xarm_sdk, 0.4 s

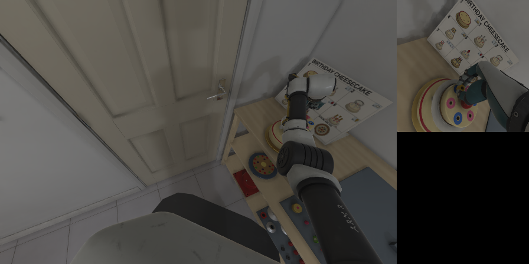R 707 -249 190, -1 -1 -100, 86 -51 -1, 9, tips 15 32 124, 24 55 125, 6 57 125, -10 43 56, -22 42 51. Base. Camera 62 24 695, 55 22 -80, 37 -93 0
arm.set_servo_cartesian([706.6, -248.8, 190.5, -179.6, 0.8, 59.2])
arm.set_gripper_position(79)
arm.move_thumb(14.6, 32.2, 123.8)
arm.move_index(23.5, 54.7, 125.0)
arm.move_middle(5.8, 57.4, 125.2)
arm.move_ring(-10.2, 43.3, 55.8)
arm.move_little(-22.0, 41.9, 51.0)
base.move(0.0, 0.0, 0.0)

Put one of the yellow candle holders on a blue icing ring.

arm.set_servo_cartesian([708.0, -248.7, 183.3, -179.6, 0.7, 59.2])
arm.set_gripper_position(0)
arm.move_thumb(14.6, 33.1, 123.8)
arm.move_index(22.7, 54.6, 125.0)
arm.move_middle(5.8, 57.3, 126.1)
arm.move_ring(-10.1, 43.2, 55.5)
arm.move_little(-21.4, 41.4, 51.4)
base.move(0.1, 0.0, 0.0)
